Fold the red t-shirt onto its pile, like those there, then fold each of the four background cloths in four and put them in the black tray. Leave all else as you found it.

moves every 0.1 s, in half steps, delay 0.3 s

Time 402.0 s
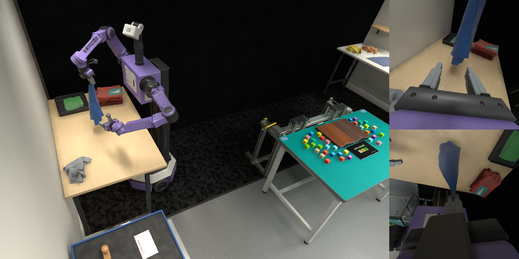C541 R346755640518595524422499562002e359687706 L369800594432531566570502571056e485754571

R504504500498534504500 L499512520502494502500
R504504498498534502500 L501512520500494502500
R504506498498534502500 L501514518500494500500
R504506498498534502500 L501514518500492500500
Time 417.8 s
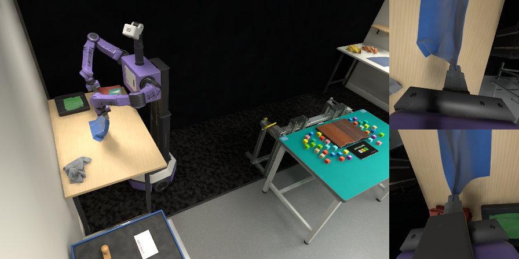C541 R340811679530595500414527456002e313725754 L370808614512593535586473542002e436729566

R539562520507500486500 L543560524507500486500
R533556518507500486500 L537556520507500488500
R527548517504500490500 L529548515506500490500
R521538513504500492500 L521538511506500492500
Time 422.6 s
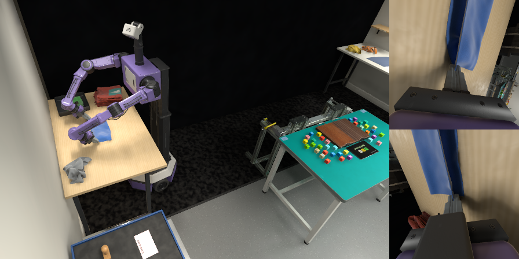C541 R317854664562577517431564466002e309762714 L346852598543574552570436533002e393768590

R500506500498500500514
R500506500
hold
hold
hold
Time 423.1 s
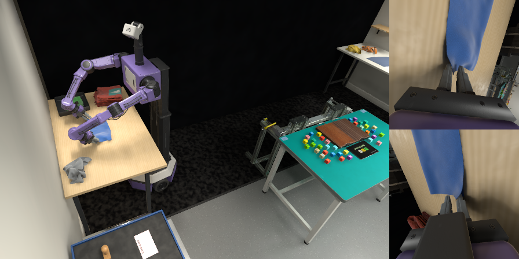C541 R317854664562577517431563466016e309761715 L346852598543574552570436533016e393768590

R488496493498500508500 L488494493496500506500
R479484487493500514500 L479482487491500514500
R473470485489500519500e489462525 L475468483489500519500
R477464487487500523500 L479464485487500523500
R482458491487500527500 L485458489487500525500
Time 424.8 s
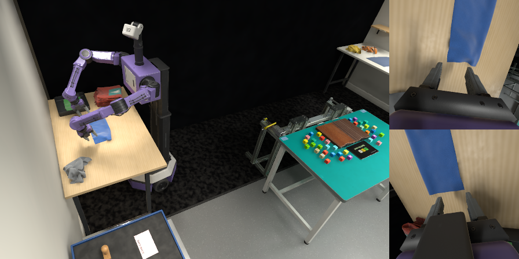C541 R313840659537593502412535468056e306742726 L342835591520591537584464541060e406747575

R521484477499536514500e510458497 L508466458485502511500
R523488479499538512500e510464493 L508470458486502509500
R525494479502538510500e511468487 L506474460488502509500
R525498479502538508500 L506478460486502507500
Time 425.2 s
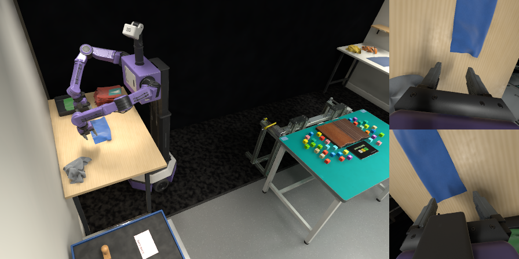C541 R316836654526596494404526489089e308734726 L344827584513595528587475543060e413739571

R525504479504536506500 L504484460486500507500
R527506479506536506500 L500486458486500507500
R529506481508538506500 L498488458486500505500
R531508484508538506500 L498488458484502505500
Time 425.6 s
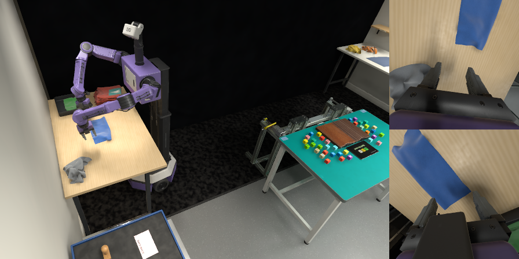C541 R321834650519598490403520511089e310728723 L345821577508598520588484544060e418735570

R531508486508540508500 L496490458484502505500
R533508486510538508500 L496490460486502505500
R533508486510540506500 L494492460488500505500
R533508484510540506500e539476448 L496494458488500505500
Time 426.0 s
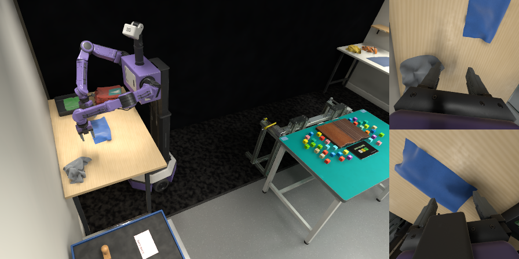C541 R326835646513599491408515535089e314722714 L345818569505599511589491544060e420732570

R533508484508540506500 L496496458490500503500
R531508484508538506500 L496496458
R531512484508538504500 L498496458496500502500
R533514482506538504500 L500498458
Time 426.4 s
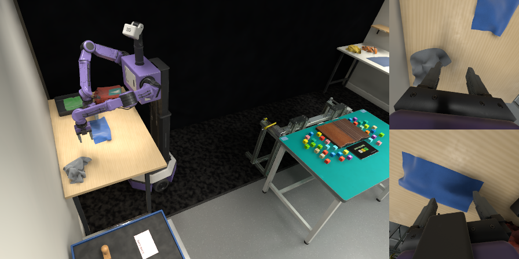C541 R331835643507600494419509557089e321717704 L344816562501600504589497545060e421731570

R535522480506538504500 L500498456
R537528480504538504500 L498500456
R535532480504536504500 L498500458
R531532482504532502500 L500502464
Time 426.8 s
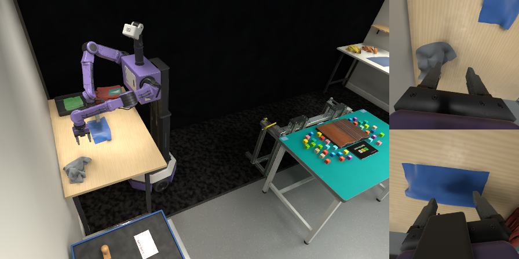C541 R336837639503600497434504575089e329714695 L343814555501600502589498545060e421731570

R525528485502526502500 L501504470
R519522489502520502500 L501506478
R510516495 L501506486
R504510496500504500500
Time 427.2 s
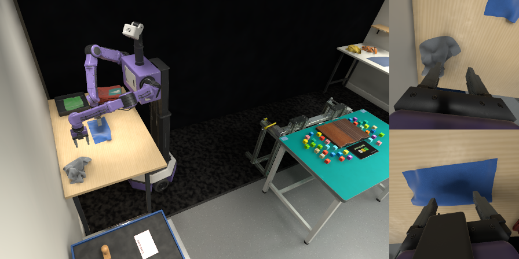C541 R341841636500600500451500587089e337716686 L343813548501600502589498545060e420733569

hold
hold
hold
hold
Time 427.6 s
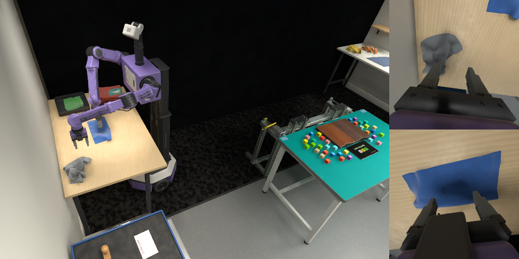C541 R343843635500600500455500589089e339717684 L343813546501600502589498545060e420733569

R500514500
R498524500
R494538498
R494546498e491534488
R496552498
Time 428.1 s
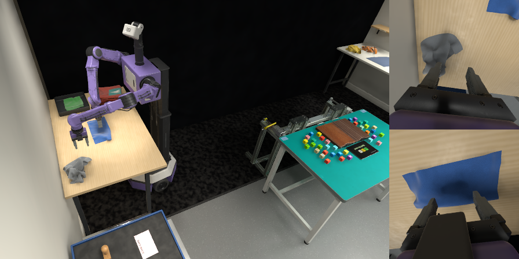C541 R342843635500600500455500589089e338718684 L343813546501600502589499545060e420733569

R498554500
R500554500
R502552500e495538486
R500546500e490534492
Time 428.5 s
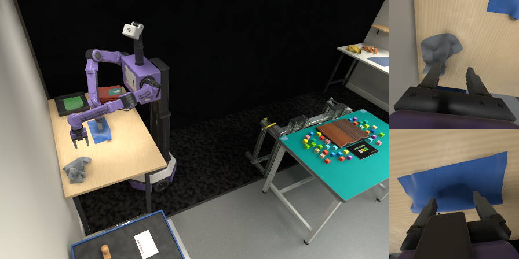C541 R342851634500600500455500589089e337724681 L343813546501600502589499545060e420733569

R500538500e490528496
Re494518498
R500514500
R500508502500500500497
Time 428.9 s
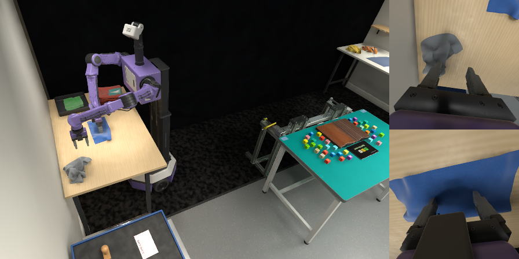C541 R342858634500600500455500589089e336730679 L343813546501600502589499545060e420733569

R500508502500500500496
R500508502500500500509 L500506500
hold
R500508500
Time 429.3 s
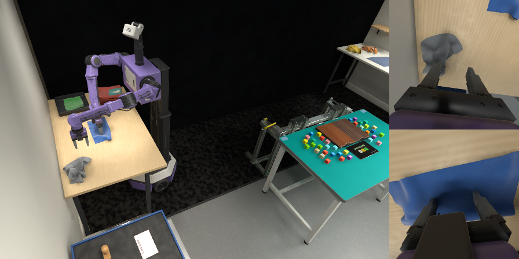C541 R342860634500600500455500589085e335731679 L343813546501600502589499545060e420733569

hold
hold
R500508500500500500497
hold
hold
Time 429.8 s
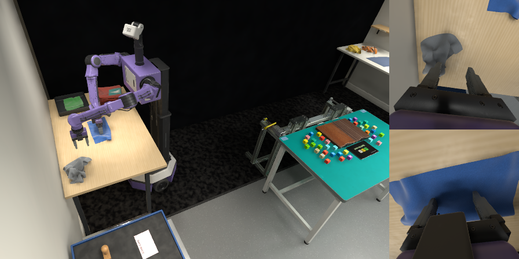C541 R342860634500600500455500589088e335731679 L343813546501600502589499545060e420733569

R500508500500500500497
hold
R500508500500500500497
hold
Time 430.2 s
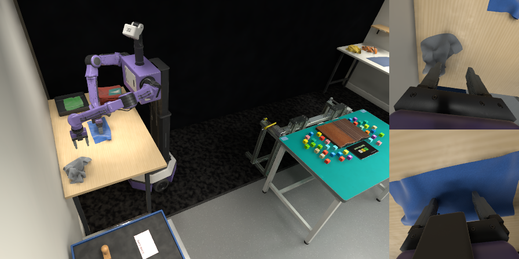C541 R342860634500600500455500589082e335731679 L343813546501600502589499545060e420733569

R500508500500500500497
hold
R500508500500500500497
hold
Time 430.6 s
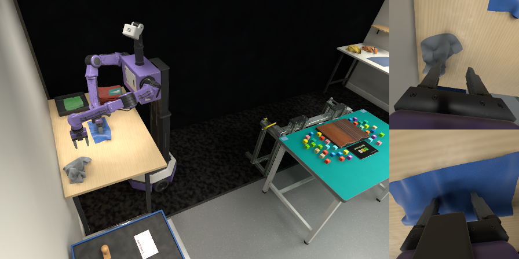C541 R342860634500600500455500589076e336731679 L343813546501600502589499545060e420733569

R500508502500500500497
hold
R500508500500500500497
hold
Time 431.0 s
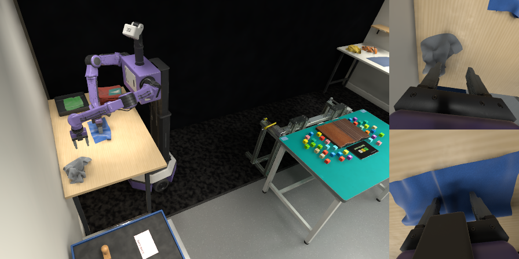C541 R342860634500600499455500589071e336731679 L343813546501600502589499545060e420733569

R502508500500500500497
hold
R500508500500500500497
hold
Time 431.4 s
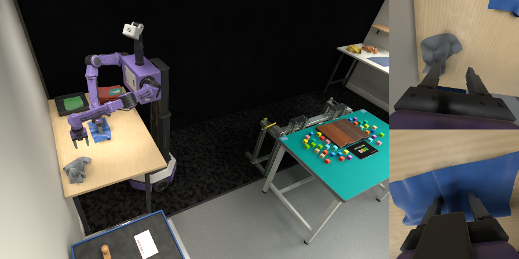C541 R342860634500600499455500589065e336731679 L343813546501600502589499545060e420733569

R500508500500500500497
hold
R500508500500500500497
hold
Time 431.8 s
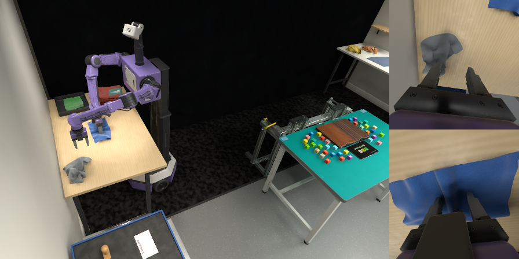C541 R342860634500600499455500589060e336731679 L343813546501600502589499545060e420733569

R500508500500500500497
hold
R500508500500500500497
hold
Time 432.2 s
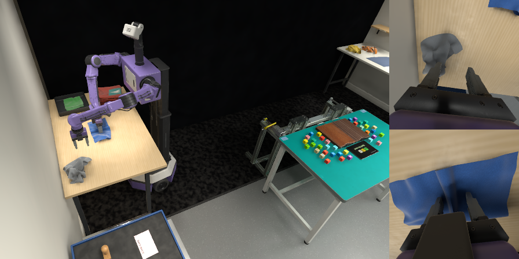C541 R342860634500600499455500589054e336731679 L343813546501600502589499545060e420733569

R500508500500500500497
hold
R500508502502498500497
hold
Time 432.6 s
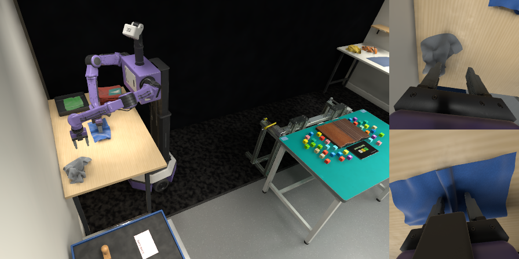C541 R342860634500600499455500589048e336731679 L343813546501600502589499545060e420733569

R502508500500500500497
hold
R500508500500500500497
hold
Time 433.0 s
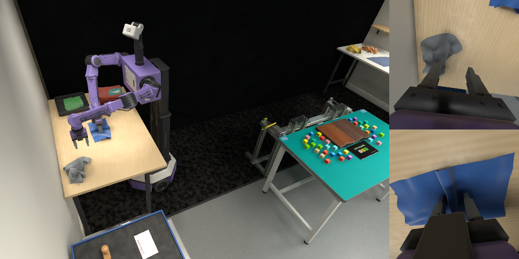C541 R342860634500600500455500589043e336731679 L343813546501600502589499545060e420733569

R500508500500500500497
hold
R500508502500500500497
hold
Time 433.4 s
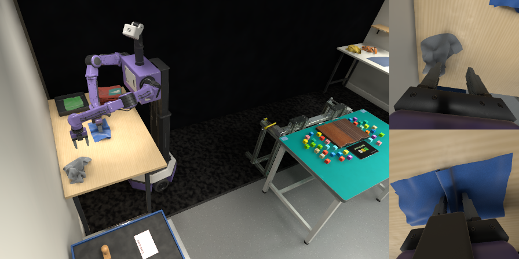C541 R342860634500600500455500589037e336731679 L344813546501600502589499545060e420733569

R500508502500500500497
hold
R500508500500500500497
hold
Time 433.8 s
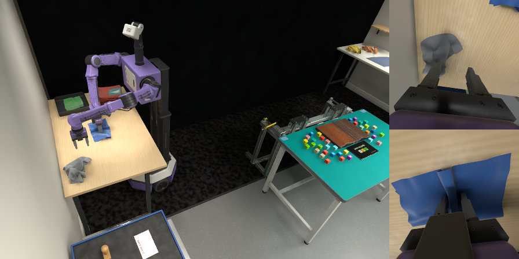C541 R342860634500600499455500589031e336731679 L343813546501600502589499545060e420733569

R500508500502500500497
hold
R500508500500500500497
hold
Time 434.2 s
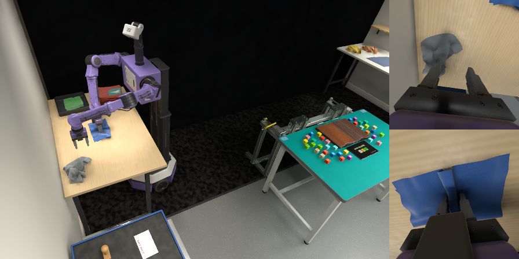C541 R342860634500600500455500589026e336731679 L343813546501600502589499545060e420733569

R500508500500500500497
hold
R500508500500500500497
hold
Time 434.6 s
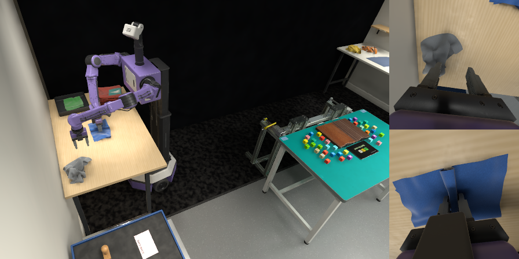C541 R342860634500600500455500589020e336731679 L343813546501600502589499545060e420733569

R500508502500500500497
hold
hold
hold
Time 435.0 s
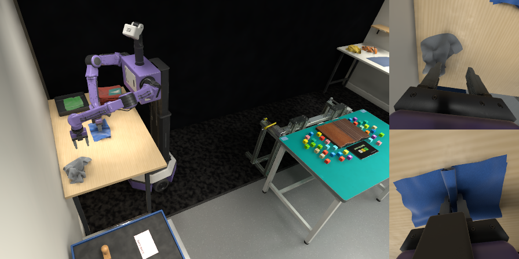C541 R342860634500600499455500589016e336731679 L343813546501600502589499545060e420733569

R500508502500500500492
R500508502500500500492
R500508500502500500495
hold
hold
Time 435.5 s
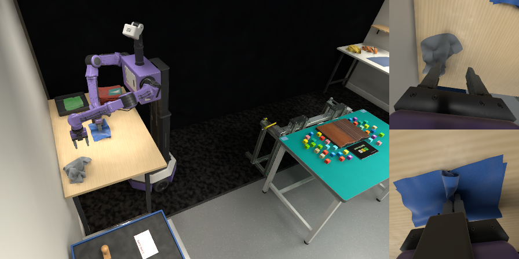C541 R342860634500600499455501589007e336730679 L343813546501600502589499545060e420733569

hold
hold
R500498500
R498488500
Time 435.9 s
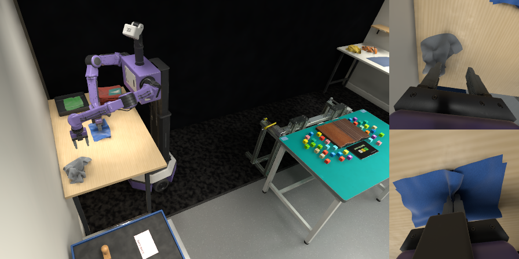C541 R342860634500600500455500589006e336731679 L343813546501600502589499545060e420733569

R498472500
R500462502
R500450502
R500444502
R496442502500500498500
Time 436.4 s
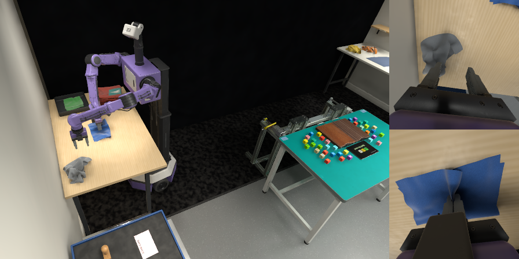C541 R341856634500600500455500589006e336727681 L343813546501600502589498545060e420733569

R488446503e484462535
R482448507e480466539
R474448509e482468539
R467450510e482470543
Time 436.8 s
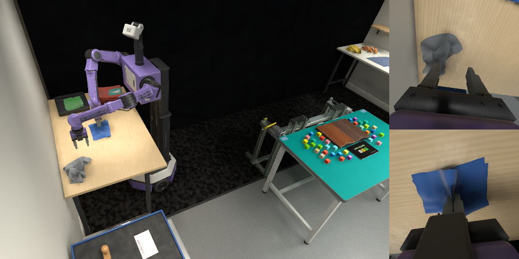C541 R341845635500600500455500589006e335719686 L343813546501600502589498545060e420733569

R457450512e480472545
R451454516e478476547
R447458517e478480547
R447464517e478484543
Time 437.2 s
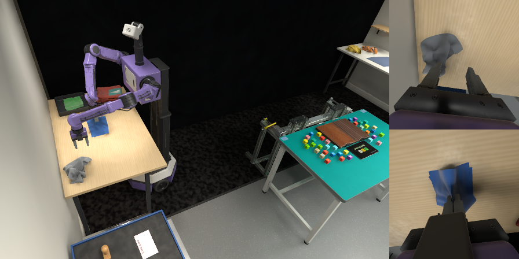C541 R336835636500600500455500589006e332713693 L343813546501600502589498545060e420733569

R451468516e482488539
R457476512e484490531
R467484510e489494523
R480494507
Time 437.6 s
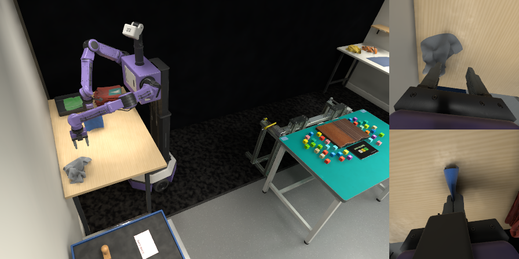C541 R327827639501600500455501589006e328710701 L343813546501600502589498545060e420733569

hold
R498504500
hold
hold
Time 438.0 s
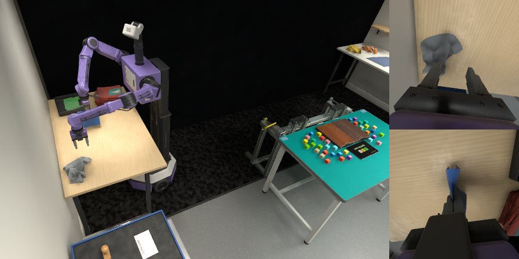C541 R322823641500600500455500589006e327709704 L343813546501600502589498545060e420733569

hold
hold
hold
hold
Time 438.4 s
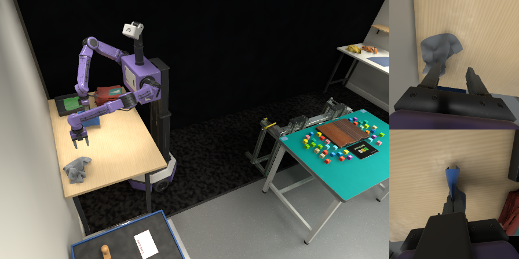C541 R322823641500600500455500589006e327709704 L343813546501600502589498545060e420733569

hold
hold
hold
hold
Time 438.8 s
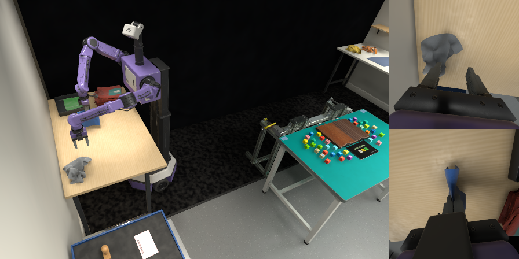C541 R322823641500600500455500589006e327709704 L343813546501600502589498545060e420733569

hold
hold
hold
R488506501
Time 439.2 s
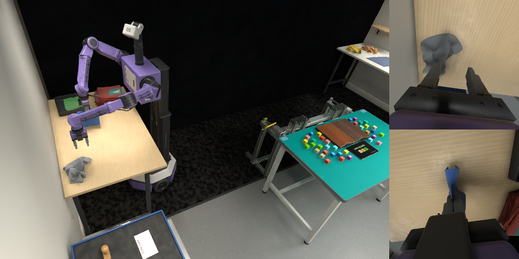C541 R322823641500600500455500589006e327709704 L343813546501600502589498545060e420733569

R476506505
R460506508
R447504509
R437506511
R431506513
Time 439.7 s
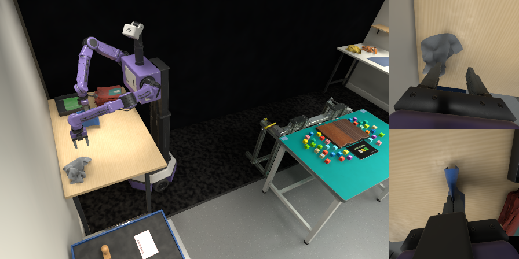C541 R319823641500600500455500589006e325710705 L343813546501600502589499545060e420733569

R433508519
R435506525e477518529
R438506529e476516533
R442508533
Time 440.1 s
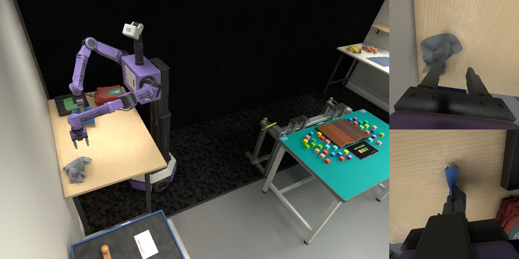C541 R308823644501600500455500589006e322713709 L343813546501600502589499545060e420733569

R446508535
R450510540
R452512544500500502500
R452516548
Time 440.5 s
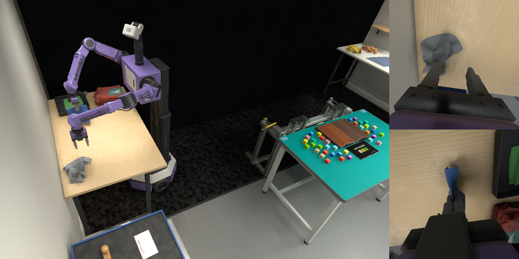C541 R298823649501600500455500589006e318716715 L343813546501600502589499545060e420733569

R453522552
R455526554e482518539
R459528558
R461528558
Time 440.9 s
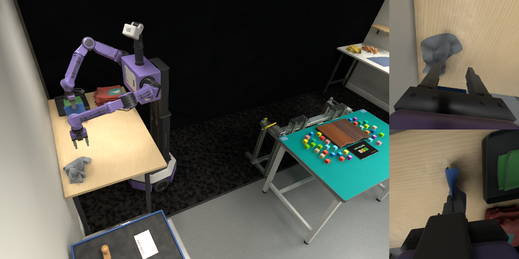C541 R289825657500600500455500589006e315717720 L343813546501600502589498545060e420733569

R465528560
R467528560
R469528559
R469530557
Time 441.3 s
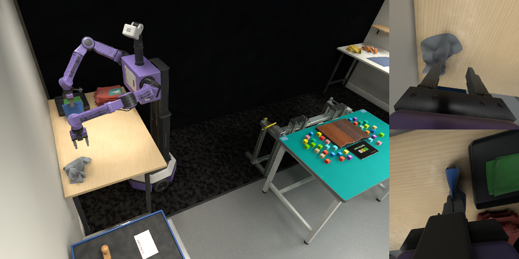C541 R282829667500600500455500589006e313720727 L343813546501600502589498545060e420733569

R469528557e488520539
R469526559e490520542
R469524559
R469522561
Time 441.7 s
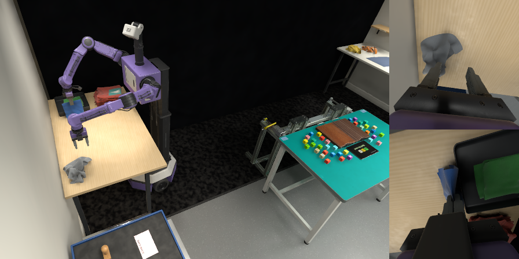C541 R276833677500600500455500589006e311722734 L343813546501600502589499545060e420733569

R469522561
R467522560
R467526560
R467528558
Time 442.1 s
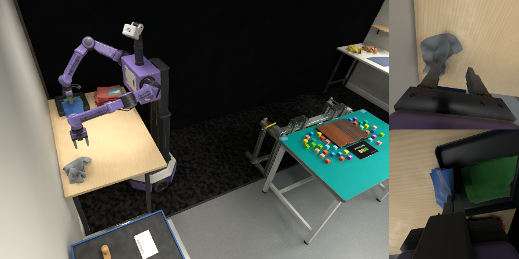C541 R271836688500600500455500589006e310725741 L343813546501600502589498545060e420733569

R467528558496500498500
R469528559492500496500
R469528559486500491500e499546560
R469532557481500489500
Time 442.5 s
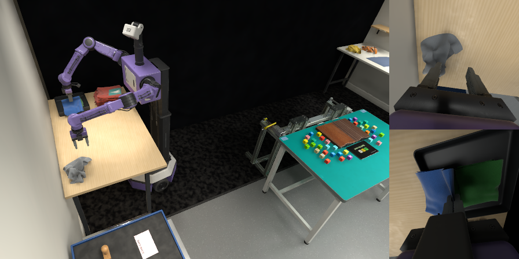C541 R265839698500600500455500589006e310729746 L343813546501600502589498545060e420733569

R471538555475500487500
R474542549469500484500
R480540537469500484500
R487536527471500485500
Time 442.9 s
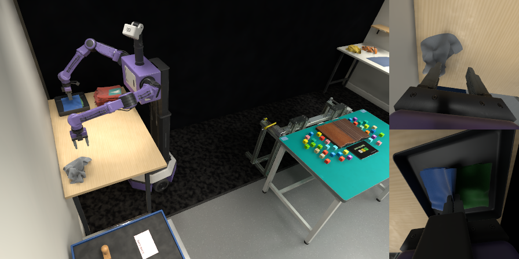C541 R260843708506599491455511589006e310738757 L343813546501600502589499545060e420733569

R493528516477500489500
R496522508482502491500
R498514502488500495500
hold
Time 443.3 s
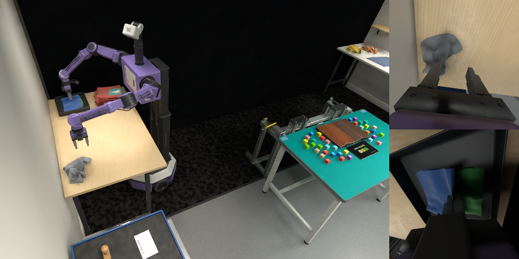C541 R257849714515595473457531585006e310748761 L343813546501600502589499545060e420733569

R500506500498500500500
hold
hold
R500506500500500500514
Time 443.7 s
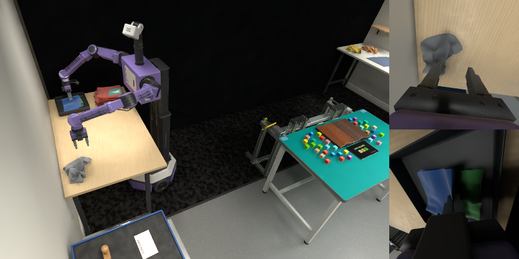C541 R257850715517593467458538583006e310750761 L343813546501600502589498545060e420733569

hold
hold
hold
hold
